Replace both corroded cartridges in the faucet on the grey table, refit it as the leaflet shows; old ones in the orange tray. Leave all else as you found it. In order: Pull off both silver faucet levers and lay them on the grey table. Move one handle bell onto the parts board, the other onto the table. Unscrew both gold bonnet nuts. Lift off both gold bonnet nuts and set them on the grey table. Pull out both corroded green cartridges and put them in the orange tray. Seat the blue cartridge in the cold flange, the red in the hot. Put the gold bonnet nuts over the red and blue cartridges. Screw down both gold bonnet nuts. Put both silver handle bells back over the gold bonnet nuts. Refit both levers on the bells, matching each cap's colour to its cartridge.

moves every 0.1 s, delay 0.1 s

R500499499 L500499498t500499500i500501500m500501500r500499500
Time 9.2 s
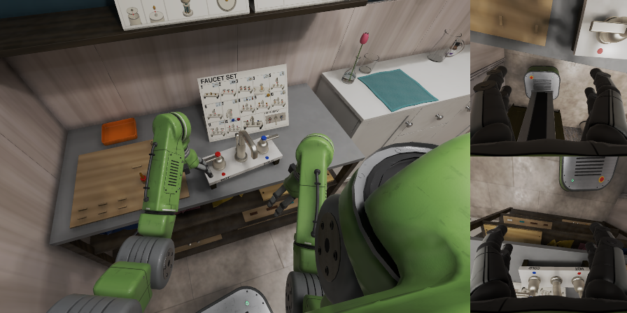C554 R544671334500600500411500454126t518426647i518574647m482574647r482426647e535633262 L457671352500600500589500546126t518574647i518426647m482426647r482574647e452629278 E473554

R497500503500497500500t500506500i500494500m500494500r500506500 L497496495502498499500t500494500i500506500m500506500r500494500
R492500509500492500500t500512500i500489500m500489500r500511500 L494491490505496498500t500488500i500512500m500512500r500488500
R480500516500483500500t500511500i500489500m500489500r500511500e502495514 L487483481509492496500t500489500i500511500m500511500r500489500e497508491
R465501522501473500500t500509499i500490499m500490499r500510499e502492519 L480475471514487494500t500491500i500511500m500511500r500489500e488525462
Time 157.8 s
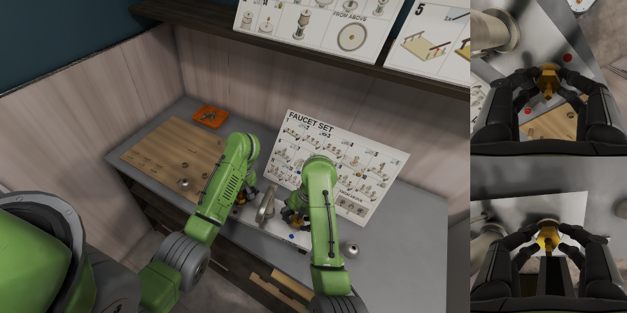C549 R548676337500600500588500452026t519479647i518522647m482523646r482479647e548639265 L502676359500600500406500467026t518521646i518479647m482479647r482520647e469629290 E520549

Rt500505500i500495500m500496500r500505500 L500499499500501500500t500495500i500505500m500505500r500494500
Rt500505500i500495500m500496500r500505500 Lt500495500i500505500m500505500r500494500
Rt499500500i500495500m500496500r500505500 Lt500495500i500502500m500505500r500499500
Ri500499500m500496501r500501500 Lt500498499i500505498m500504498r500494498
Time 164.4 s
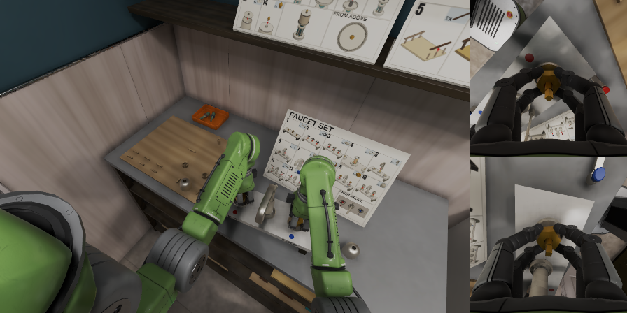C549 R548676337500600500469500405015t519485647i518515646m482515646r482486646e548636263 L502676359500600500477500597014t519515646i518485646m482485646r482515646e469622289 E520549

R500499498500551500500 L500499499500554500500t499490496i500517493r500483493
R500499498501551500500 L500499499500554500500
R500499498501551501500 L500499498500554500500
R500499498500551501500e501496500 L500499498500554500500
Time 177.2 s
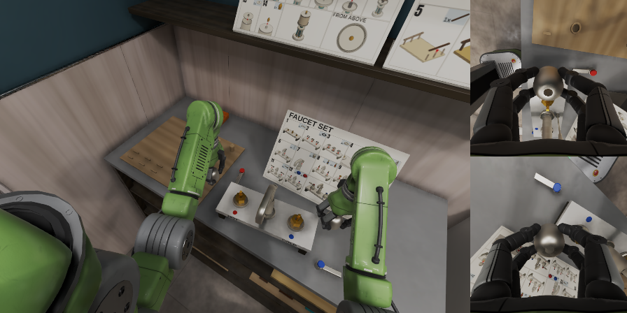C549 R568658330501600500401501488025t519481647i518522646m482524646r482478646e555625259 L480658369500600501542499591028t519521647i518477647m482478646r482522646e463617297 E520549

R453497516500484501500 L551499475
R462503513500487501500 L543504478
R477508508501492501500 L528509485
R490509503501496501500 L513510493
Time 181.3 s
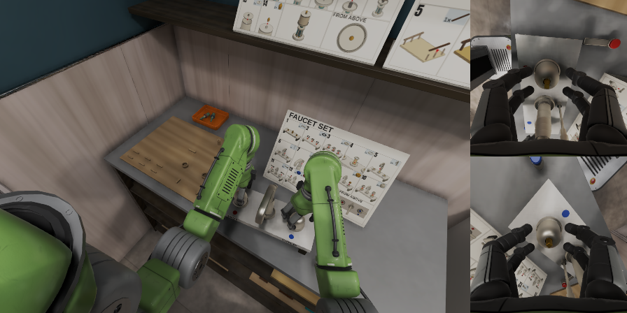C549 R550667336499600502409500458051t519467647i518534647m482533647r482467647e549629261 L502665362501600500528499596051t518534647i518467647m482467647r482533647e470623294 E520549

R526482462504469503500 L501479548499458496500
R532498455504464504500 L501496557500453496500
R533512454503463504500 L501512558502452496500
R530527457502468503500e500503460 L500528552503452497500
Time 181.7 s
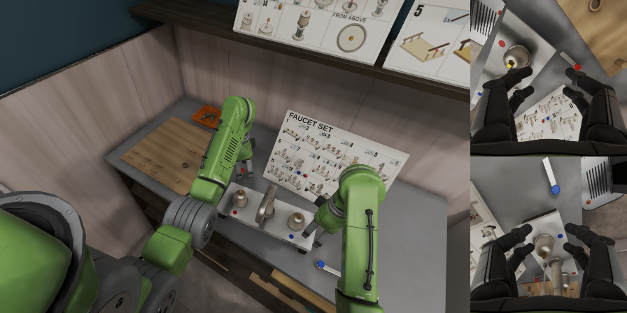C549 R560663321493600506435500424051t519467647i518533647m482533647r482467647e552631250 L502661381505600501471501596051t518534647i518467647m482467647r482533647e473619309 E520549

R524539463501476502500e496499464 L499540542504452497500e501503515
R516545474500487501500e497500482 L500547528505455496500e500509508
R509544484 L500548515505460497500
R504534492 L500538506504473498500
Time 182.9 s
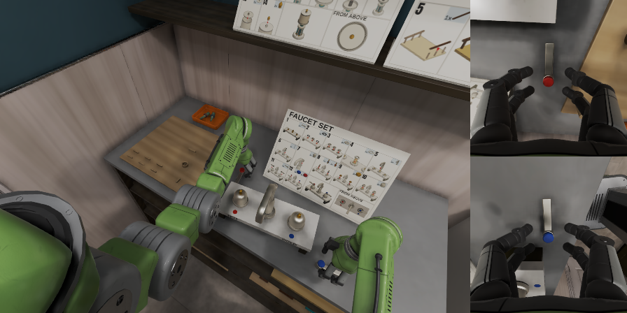C549 R570690307488599505460500408046t519470647i518531647m482531647r482469647e550636232 L502690399505599512409500541046t518531647i518469647m482469647r482531647e475623319 E520549

R500520500t500506500i500495500m500495500r500505500 L500519499t500494500i500506500m500505500r500495500
R500517499t500506500i500495500m500495500r500506500 L500516499t500494500i500506500m500505500r500495500
R499510498t500506500i500495500m500495500r500506500 L500511499501500499500t500494500i500506500m500505500r500495500
R500504499t500506500i500495500m500495500r500506500 Lt500494500i500506500m500505500r500495500
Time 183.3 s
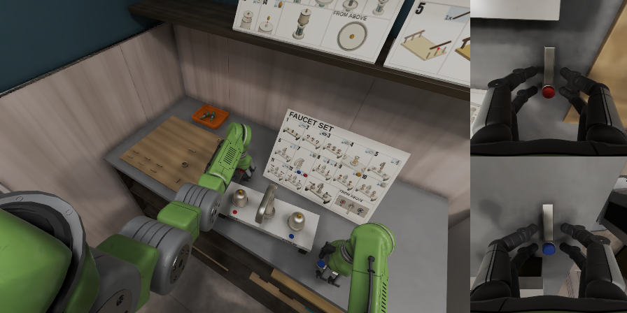C549 R570696307488599505461500408033t519476647i518526647m482526647r482475647e550638232 L502696399505599512409500541033t518524647i518475647m482474647r482526647e475623319 E520549

Rt500506500i500495500m500495500r500506500 L499501498t500494500i500506500m500505500r500495500
Rt500506500i500495500m500495500r500506500 Lt500494500i500506500m500505500r500495500
R499500499t500506500i500495500m500495500r500506500 Lt500494500i500506500m500505500r500495500
Rt500506500i500495500m500495500r500506500 Lt500494500i500506500m500506500r500495500
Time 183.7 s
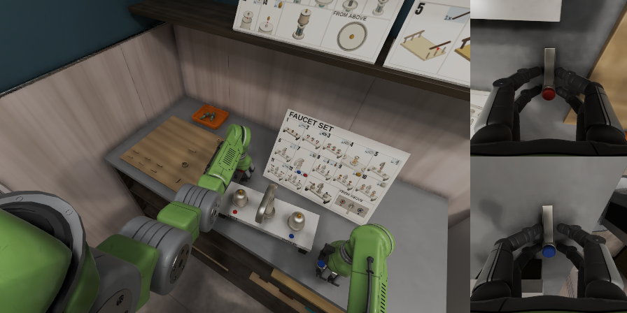C549 R570697307488599505461500408019t519485647i518519647m482520647r482482647e550638232 L503697399506599512409500541018t518516647i518482647m482481647r482519647e475623319 E520549

Rt500506500i500495500m500499500r500501500 Lt500494500i500506500m500506500r500495500
Rt500506499i500495500r500500499 Lt500499500i500503500m500501500r500500499
Rt500506497i500492497m500490497r500511496 Lt500488494i500517492m500518492r500483493
Rt500517491i500476488m500473488r500528487 Lt500477488i500532482m500533482r500467483
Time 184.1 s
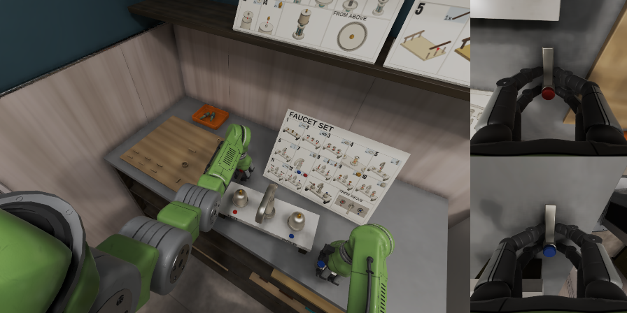C549 R570697307488599505461500408012t519489647i518517647m482519647r482483647e550638232 L502697399506599512409500541012t518513647i518485647m482483647r482517646e475623319 E520549

Rt500527484i500462477m500460477r500540476 Lt500470481i500542472m500543472r500458474
Rt500529481i500459473m500457472r500542472 Li500541473m500541473
Rt500528482m500458473r500541473
Lt500474485i500538476m500538477r500464478
Rr500540474 Lt500480490i500530483m500531484r500471485
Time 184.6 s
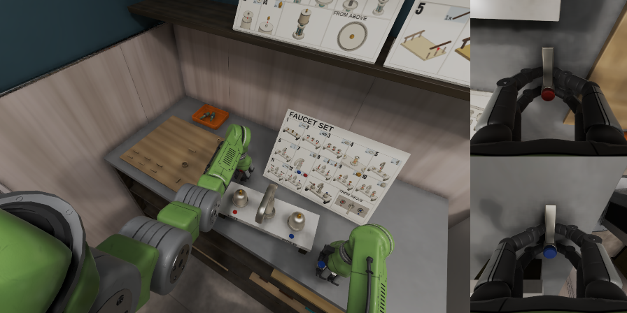C549 R570697307488599505461500408009t519490645i518516646m482517646r482486646e550638232 L502697399506599512409500541009t518511646i518486646m482484646r482515646e475623319 E520549

R500498499 L500498499
R500496499 L500496499
R500490499 L500489499500502500500
R499481500 L499479498500506500500
R498466501499500499500 L499463496499519501500
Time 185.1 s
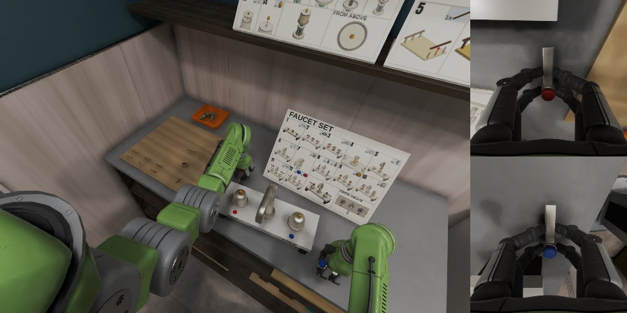C549 R570693307488599505461500408009t519490645i518516646m482517646r482486646e550637231 L502693399506599512411500545010t518512646i518486646m482484646r482515646e474623318 E520549

R497454503499501498500 L498450493498533502500t500478488i500532482m500533482r500469484
R494447508499501497500 L497443486498541503500t500475486i500536478m500536479r500466480
R490446514498501497500 L496445477497544503500t500473484i500539475m500540475r500462477
R486450522498501497500 L496451468497544504500t500472483i500541473m500541474r500461476
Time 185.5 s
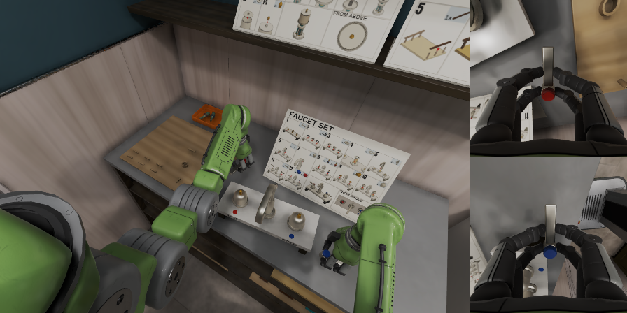C549 R568675310492600505460501408009t519491645i518516646m482517646r482486646e550632234 L502674394508599507441499581009t519511646i518486646m482484646r482515646e473621317 E520549

R482455529498502497500 L495457460498544504500
R477464536498502497500 L494467451498544504500
R474474540498501497500 L494477446498544504500
R475487538499501498500 L494490448499540504500
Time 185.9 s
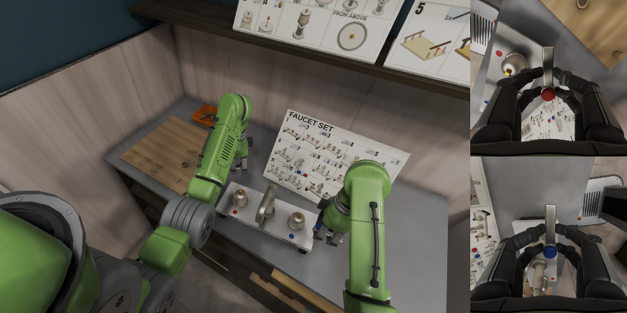C549 R558657326497600501458500409009t519491645i518516646m482517646r482486646e551618252 L499657373504600502509498600009t519511646i518486646m482484646r482515646e471618303 E520549

R479498533500501498500 L494500456499534504500
R487507520 L496508472499522503500
R494510508 L499511487499511502500
R499508501 L500508495498505501500
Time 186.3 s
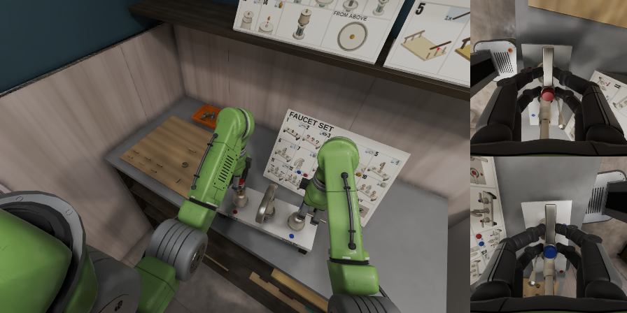C549 R552658335499600500457500410009t519491645i518516646m482517646r482486646e550617261 L498659361501600501543499591009t519511646i518486646m482484646r482515646e469619293 E520549

hold
hold
L500499498
R500500499 L500500498
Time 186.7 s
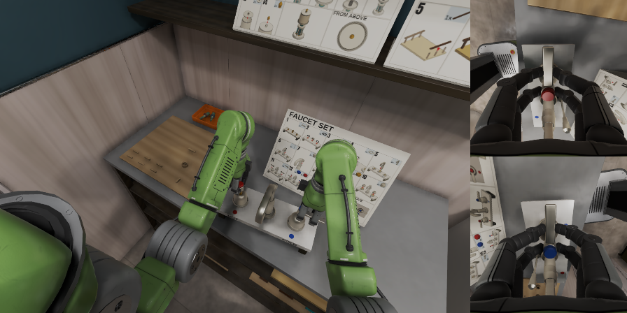C549 R552659335499600501457500410009t519491645i518516646m482517646r482486646e550618260 L498659361500600500544500590009t519511646i518486646m482484646r482515646e469619293 E520549

R501504500500499500500 L500504499
R501507501 L501507500500501500500
R501509501500499500500 L501508500
R500508500 L501508499
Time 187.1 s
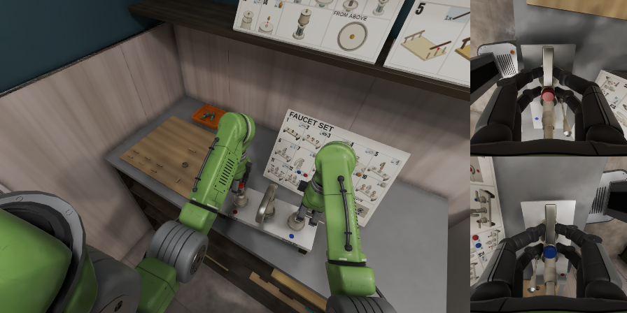C549 R553662336499600500458500409009t519491645i518516646m482517646r482486646e550619261 L498662361500600500545500589009t519511646i518486646m482484646r482515646e469620293 E520549

R500506499 L500507499
R500505499 L499505498501500500500
hold
hold
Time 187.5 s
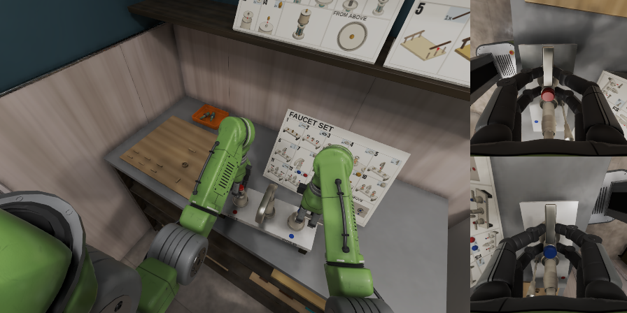C549 R552665336499600500458500409009t519491645i518516646m482517646r482486646e550620261 L498665361501600500545500589009t519511646i518486646m482484646r482515646e469622292 E520549

Rt500527484i500459473m500457473r500540475
hold
L499500499
R500502499 L499502499
R500504499 L499504499
R500505499 L499505499
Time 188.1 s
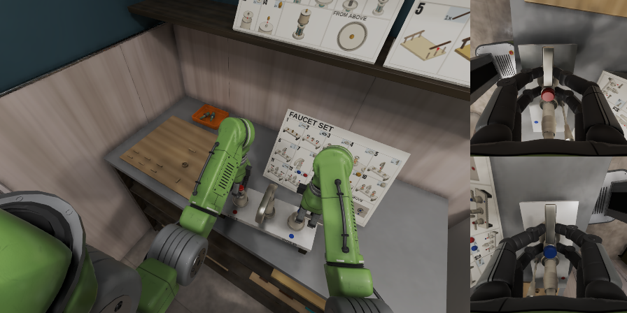C549 R552666336499600500458500409009t519490646i518516646m482517646r482486646e550621261 L498665361501600500545500589009t519511646i518486646m482484646r482515646e468623292 E520549

R500504499 L499505499
hold
hold
R499502498500507499500
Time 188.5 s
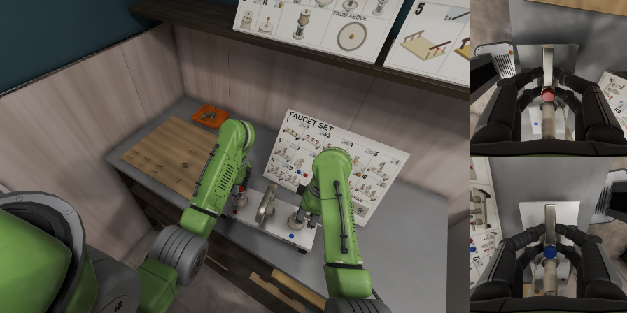C549 R553666336499600501458500409009t519490646i518515646m482517646r482486646e550622261 L498667361501600500545499589009t519511646i518486646m482484646r482515646e469623292 E520549

R499502497500511499500
R500502498500503500500
R501502500499492500500m500457473r500539476
R501502501499486500500
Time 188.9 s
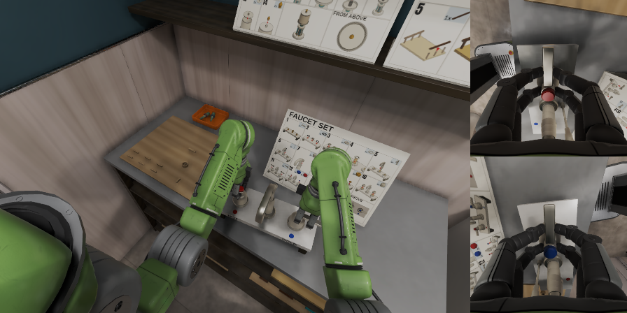C549 R552666336500600501452501412009t519490646i518515645m482518646r482487646e550621261 L498667361501600500545499589009t519511646i518486646m482484646r482515645e469623292 E520549

R501502501500486500500
R500501499500497500500
R500501497500508500500
R500501497500509500500
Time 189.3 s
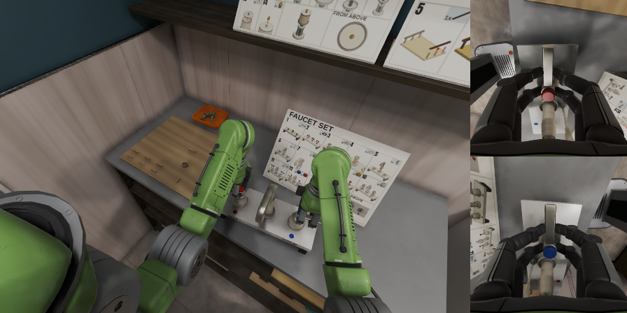C549 R553667337500600500464500407009t519490646i518515645m482517646r482486646e550622261 L498667361501600500545499589009t519511646i518486646m482484646r482515645e469623292 E520549

hold
R500501499500501500500
hold
L499501500500501500500
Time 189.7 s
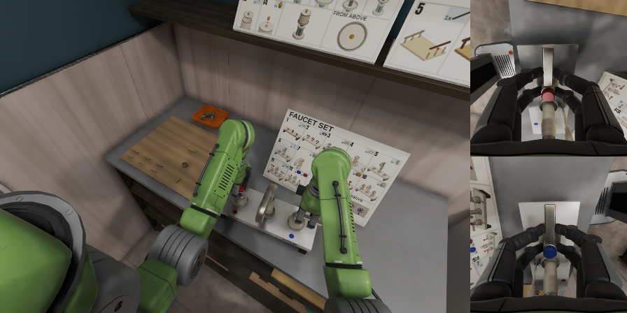C549 R553667336500600501458500409009t519490646i518515645m482517646r482486646e550622261 L498667361501600500545499589009t519511646i518486646m482484646r482515646e469623292 E520549

L500501500500507500500
L500501501500511500500
L499501500500503500500
L498501498500491500500
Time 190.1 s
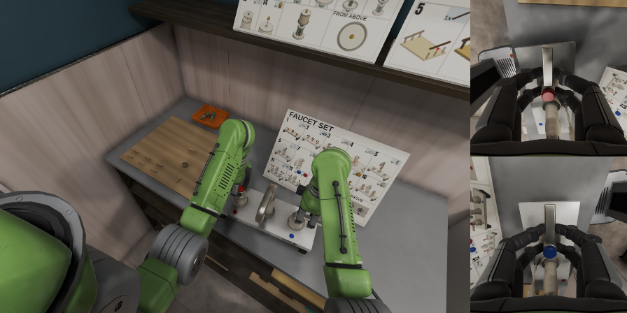C549 R553667336500600501458500409009t519490646i518515645m482517646r482486646e550622261 L499667362501600500553499585009t519511646i518486646m482484646r482515646e469623293 E520549

L498501497500485500500
L498501497500485500500
L499501499500497500500
L499501500500508500500
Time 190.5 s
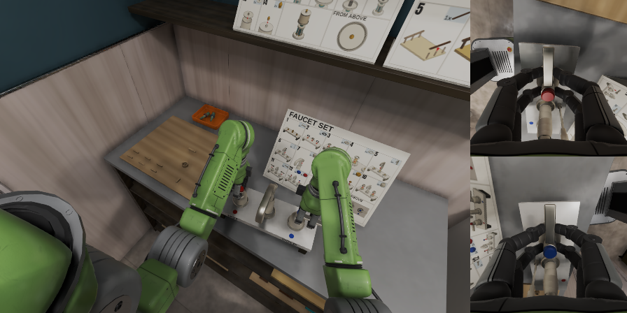C549 R553667336500600501458500409009t519490646i518515645m482517646r482486646e550622261 L498667361501600501537499593009t518512646i518487646m482484646r482515646e468624292 E520549

L499501500500508500500
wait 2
Rt500521489i500467482m500466482r500531484 Lt500478489i500533481m500533482r500469484
R500501499500501500500t500508497i500488496m500487496r500512496 Lt500492497i500512495m500512496r500488496
Rt500499500i500500501m500500501r500500501 Lt500501500i500500501m500500501r500500501
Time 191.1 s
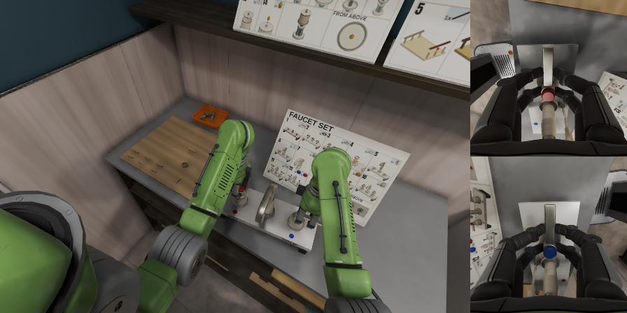C549 R553667336500600501458500409009t519490646i518515645m482517646r482486646e550622261 L498667361501600500545499589009t518511646i518486646m482484646r482515646e468624292 E520549

R500501499500500500500t500499500i500501500m500501500r500499500 L499502500t500501500i500499500m500499500r500501500
Rt500499499i500501499m500501499r500499499 Lt500501500i500499500m500499500r500501500
Rt500499499i500502499m500501499r500499499 Lt500501499i500498499m500498499r500501499
Rt500493500i500505500m500505500r500495500 Lt500507499i500495499m500495499r500505499
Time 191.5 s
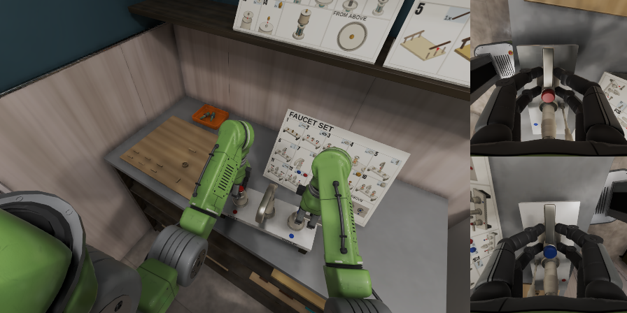C549 R553667336500600501458500409014t519487646i518518646m482520647r482484647e550622261 L498667361501600500545499589014t518514646i518484647m482482647r482518646e468624292 E520549

R500498498t500485500i500513500m500511500r500488500 L500497498t500513500i500487500m500488500r500511500
R500490498t500484501i500513501m500513500r500487500 L500489498t500514500i500487500m500488500r500512500
R500480497i500508501m500507500 L499481497t500509501m500493501r500508501
R502472490m500501500 L495473492i500496500m500498500
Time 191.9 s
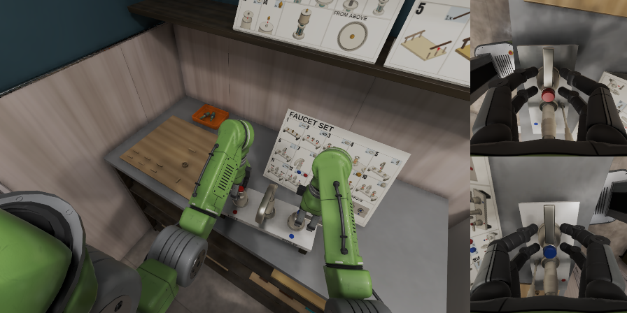C549 R553664336499600501458500409042t519472646i518530646m482531647r482473646e550620260 L498664361501600501545499589040t518528646i518472646m482470646r482528646e468622292 E520549

R505471479t500499500 L490470483
R510480462499501500500 L480480467499499500500
R514493447499503500500e501497480 L471493454499497501500e480493456
R516504439499505500500e499510448 L467504448499495501500
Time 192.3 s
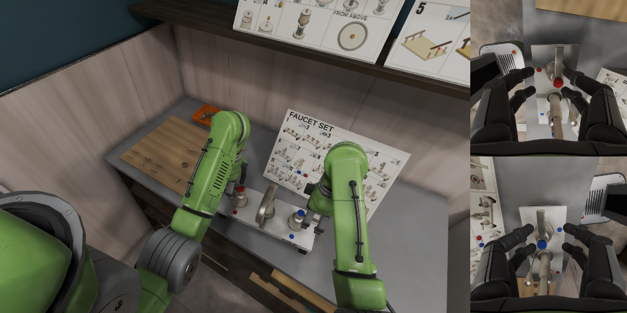C549 R556655324500600500457500410045t519470647i518531647m482531647r482470646e550617248 L492655351501600501544499590045t518530647i518470646m482470647r482530647e463617279 E520549

R516511439500506500500 L467511448499494501500
R515516443499506500500 L469516451499494501500
R514516451499506500500 L473516458499494501500
R511514464499505499500 L480514470499495501500
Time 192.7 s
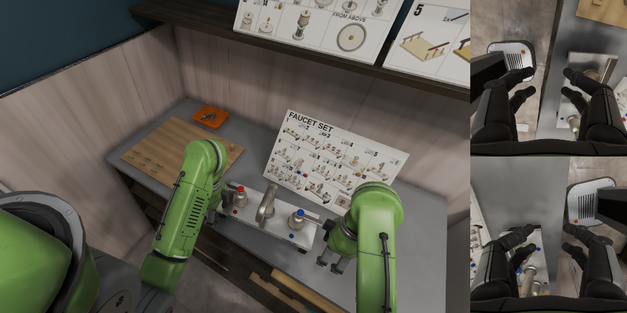C549 R563660301499600501449501414045t519470647i518531647m482531647r482470646e548622227 L479660331501600501536499593045t518530647i518470646m482470647r482530647e455622259 E520549

R506510477 L487509481499497501500
R503505489498501500500 L494505491
hold
hold
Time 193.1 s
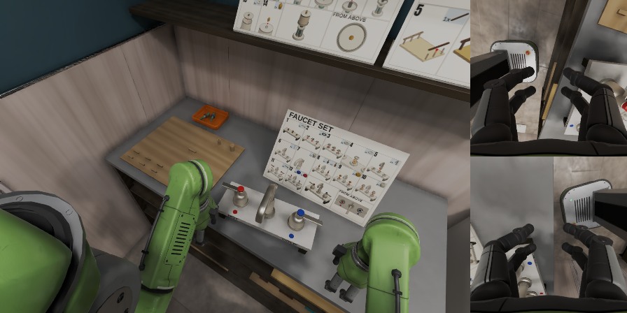C549 R565663293500600500446500416045t519470647i518531647m482531647r482470646e547623222 L474663324500600501533499595045t518530647i518470646m482470647r482530647e453623253 E520549

hold
hold
hold
R500500499
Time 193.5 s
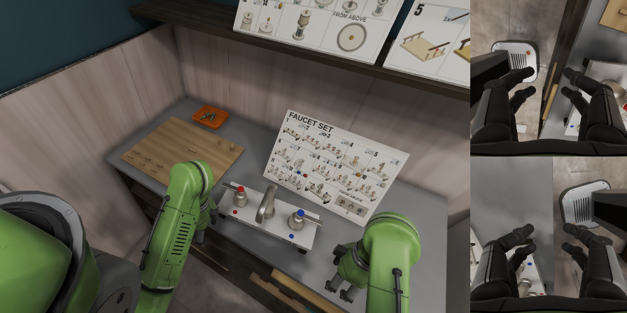C549 R565663292500600500446500416045t519470647i518531647m482531647r482470646e547623221 L474663324500600500533500595045t518530647i518470646m482470647r482530647e453623253 E520549

hold
hold
hold
hold
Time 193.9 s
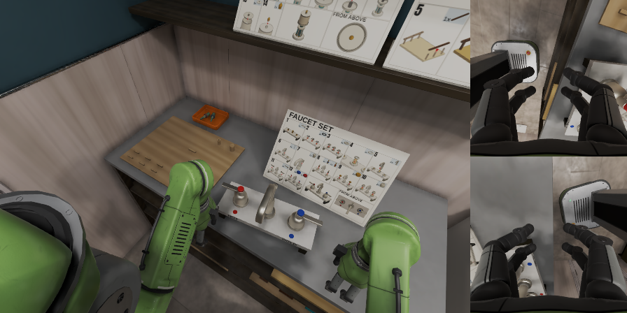C549 R566663292500600500446500416045t519470647i518531647m482531647r482470646e547623222 L474663324500600500533500595045t518530647i518470646m482470647r482530647e453623253 E520549

hold
hold
hold
hold
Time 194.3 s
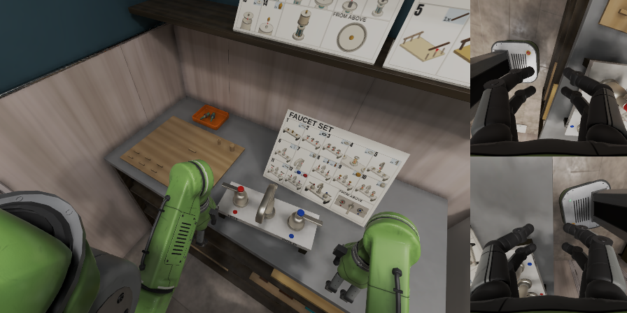C549 R566663292500600500446500416045t519470647i518531647m482531647r482470646e547623221 L474663324500600500533500595045t518530647i518470646m482470647r482530647e453623253 E520549

done
